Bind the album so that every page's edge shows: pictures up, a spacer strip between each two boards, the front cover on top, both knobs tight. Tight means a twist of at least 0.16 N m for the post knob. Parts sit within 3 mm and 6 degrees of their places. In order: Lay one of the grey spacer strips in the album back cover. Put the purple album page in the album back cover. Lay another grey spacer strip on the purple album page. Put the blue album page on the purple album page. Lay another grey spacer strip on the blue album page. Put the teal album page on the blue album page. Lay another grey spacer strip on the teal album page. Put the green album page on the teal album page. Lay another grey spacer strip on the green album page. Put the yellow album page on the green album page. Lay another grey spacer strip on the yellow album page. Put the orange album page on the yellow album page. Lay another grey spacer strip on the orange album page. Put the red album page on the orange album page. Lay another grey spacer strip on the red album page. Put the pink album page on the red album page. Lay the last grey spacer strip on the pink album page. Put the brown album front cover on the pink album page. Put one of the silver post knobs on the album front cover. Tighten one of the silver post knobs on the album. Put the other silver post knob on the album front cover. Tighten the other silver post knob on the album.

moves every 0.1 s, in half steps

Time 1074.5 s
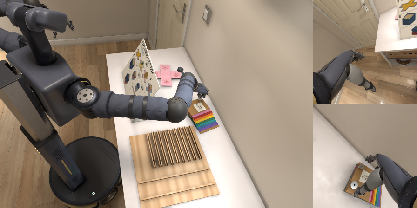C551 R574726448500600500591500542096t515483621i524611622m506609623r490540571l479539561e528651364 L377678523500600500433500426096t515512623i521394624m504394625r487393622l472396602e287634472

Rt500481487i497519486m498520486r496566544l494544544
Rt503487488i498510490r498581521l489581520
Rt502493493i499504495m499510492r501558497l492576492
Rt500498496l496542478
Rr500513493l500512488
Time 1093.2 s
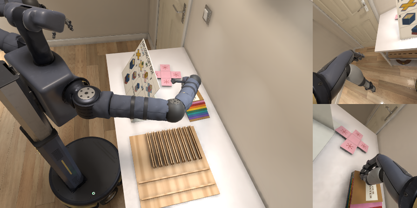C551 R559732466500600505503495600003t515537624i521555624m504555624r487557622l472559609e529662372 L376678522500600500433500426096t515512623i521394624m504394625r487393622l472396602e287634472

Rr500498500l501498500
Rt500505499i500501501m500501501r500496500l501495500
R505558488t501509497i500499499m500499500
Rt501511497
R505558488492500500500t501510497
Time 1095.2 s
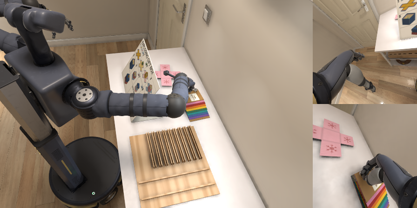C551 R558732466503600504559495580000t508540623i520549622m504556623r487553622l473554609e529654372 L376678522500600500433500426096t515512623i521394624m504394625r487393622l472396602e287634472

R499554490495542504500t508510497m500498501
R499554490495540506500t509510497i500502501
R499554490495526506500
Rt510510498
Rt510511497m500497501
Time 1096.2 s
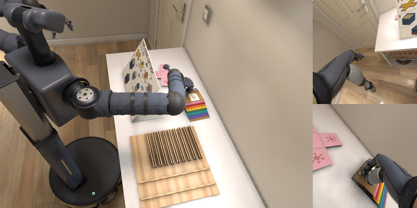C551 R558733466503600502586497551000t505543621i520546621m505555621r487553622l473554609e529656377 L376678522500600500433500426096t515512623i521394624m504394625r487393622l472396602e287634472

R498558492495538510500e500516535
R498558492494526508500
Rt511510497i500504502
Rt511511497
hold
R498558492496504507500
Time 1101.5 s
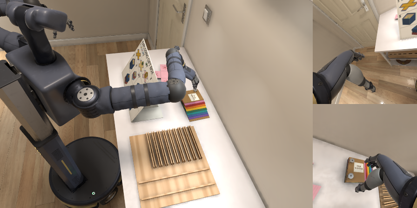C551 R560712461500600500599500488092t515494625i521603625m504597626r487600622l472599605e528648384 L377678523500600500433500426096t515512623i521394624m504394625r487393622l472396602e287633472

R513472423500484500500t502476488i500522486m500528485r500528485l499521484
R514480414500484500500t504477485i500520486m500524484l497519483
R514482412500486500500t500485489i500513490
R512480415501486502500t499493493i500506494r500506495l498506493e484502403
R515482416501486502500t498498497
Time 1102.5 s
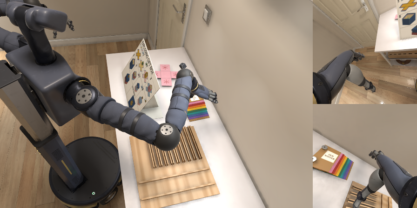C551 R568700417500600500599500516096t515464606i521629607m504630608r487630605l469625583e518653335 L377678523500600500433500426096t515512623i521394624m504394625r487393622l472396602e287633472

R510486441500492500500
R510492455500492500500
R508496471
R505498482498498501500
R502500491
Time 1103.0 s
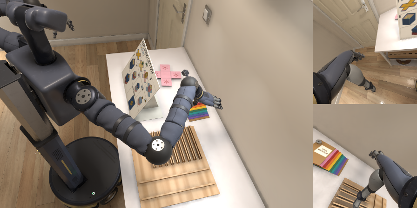C551 R570698406500600500598500522096t515464606i521629607m504630608r487630605l469625583e512657326 L377678523500600500433500426096t515512623i521394624m504394625r487393622l472396602e287633472

hold
hold
hold
hold
hold
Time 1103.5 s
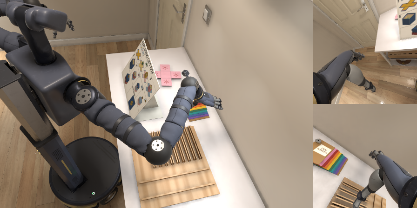C551 R570698405500600500598500522096t515464606i521629607m504630608r487630605l469625583e512657326 L377678523500600500433500426096t515512623i521394624m504394625r487393622l472396602e287633472

hold
hold
hold
hold
hold
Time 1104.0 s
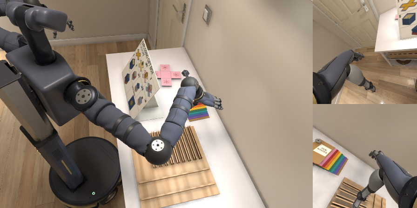C551 R570698405500600500598500522096t515464606i521629607m504630608r487630605l469625583e512657326 L377678523500600500433500426096t515512623i521394624m504394625r487393622l472396602e287633472

done
